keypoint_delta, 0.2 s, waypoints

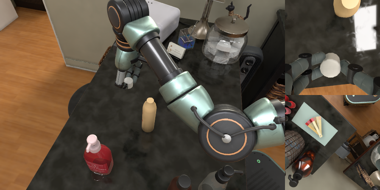R 801 237 797, 0 100 0, -87 0 -50, 126, tips 0 -75 146, 12 74 147, -12 74 147. L -33 457 426, -3 100 5, -47 3 -88, 18, tips 0 17 144, 12 -18 146, -12 -18 146. Camera 639, 2 77 63, 100 -3 0

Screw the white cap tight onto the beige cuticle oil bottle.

R500500499501500501501500501 L553463456509500515498500488t500475487i500520492m500521492
